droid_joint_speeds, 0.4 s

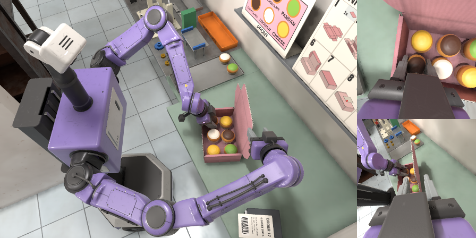R joints 100 32 100 52 -8 -105 -28, 627 -121 273, -5 82 -57, 100 0 -8, 40. L joints 124 20 54 112 -75 -74 108, 509 71 40, 43 11 -89, 1 -99 -12, 45. Torso joints 680. Base. Camera 424 -507 1018, -6 52 -85, 100 -2 -8

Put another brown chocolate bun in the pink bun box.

[0.00, 0.00, 0.00, 0.00, 0.00, 0.00, 0.00, 0.58, -0.02, -0.01, -0.02, 0.00, -0.05, 0.03, 0.03, 0.33, 0.000, 0.000, 0.000, 0.000]
